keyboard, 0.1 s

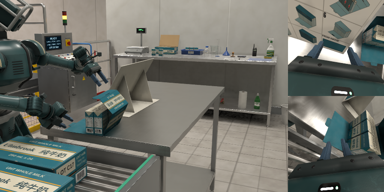R -340 420 1291, 39 55 74, 73 -67 12, 32. L -230 313 1672, 61 77 -19, -30 0 -95, 78. Base. Camera 471, 0 23 97, 100 0 0

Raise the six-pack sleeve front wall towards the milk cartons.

R> a1 f3 k1 q2 l2
